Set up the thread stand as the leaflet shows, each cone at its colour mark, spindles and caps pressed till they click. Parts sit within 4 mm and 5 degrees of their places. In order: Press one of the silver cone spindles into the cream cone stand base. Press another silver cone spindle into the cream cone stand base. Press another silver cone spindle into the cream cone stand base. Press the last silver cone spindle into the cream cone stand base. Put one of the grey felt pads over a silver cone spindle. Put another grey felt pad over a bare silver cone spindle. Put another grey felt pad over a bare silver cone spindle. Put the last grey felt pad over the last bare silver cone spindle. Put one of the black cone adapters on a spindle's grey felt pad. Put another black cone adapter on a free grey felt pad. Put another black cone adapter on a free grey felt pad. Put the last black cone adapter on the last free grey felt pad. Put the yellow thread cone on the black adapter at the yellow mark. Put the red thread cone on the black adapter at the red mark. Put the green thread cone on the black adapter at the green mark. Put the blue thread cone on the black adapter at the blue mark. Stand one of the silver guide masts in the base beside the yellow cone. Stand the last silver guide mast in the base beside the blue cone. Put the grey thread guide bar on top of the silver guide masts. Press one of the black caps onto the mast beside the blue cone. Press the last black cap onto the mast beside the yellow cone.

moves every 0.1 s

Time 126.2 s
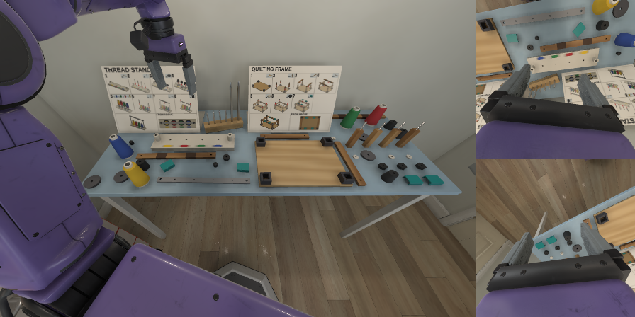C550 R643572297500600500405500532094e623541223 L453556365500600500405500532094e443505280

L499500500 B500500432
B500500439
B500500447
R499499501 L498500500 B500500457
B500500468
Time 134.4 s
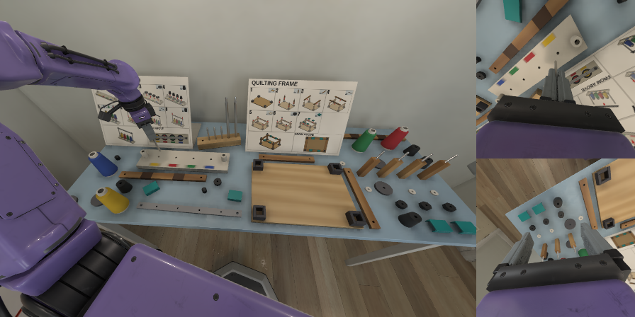C550 R643571298500600500405500532094e624541220 L415603363500600500438500579006e420511287

L486515494
L495512498
L499507500
hold
hold
hold
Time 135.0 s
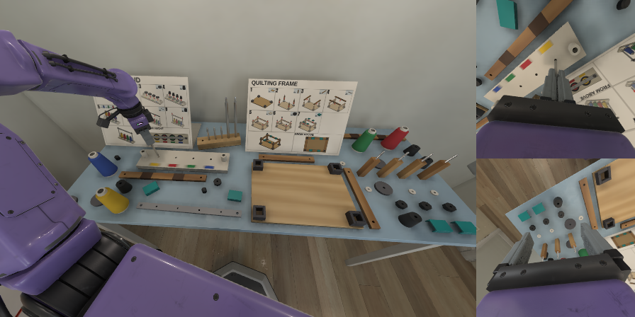C550 R643571298500600500405500532094e623541220 L412607362500600500438500579006e418512288

hold
L500500500
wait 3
L500501500
L500503499
L500505499
L499506500
L499506500
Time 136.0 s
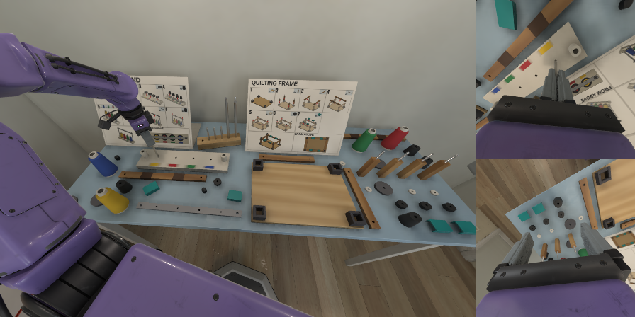C550 R643571298500600500405500532094e623541220 L412609361500600500438500579006e418513288

L500506500
L500506500
L500507500
L500507500
L500507499
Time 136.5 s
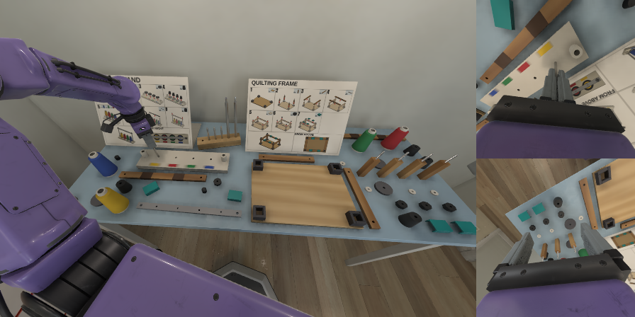C550 R643571298500600500405500532094e623541220 L412612361500600500438500579006e417514290

L500506500
L500505500
L500505500
hold
L499501501
L500501500
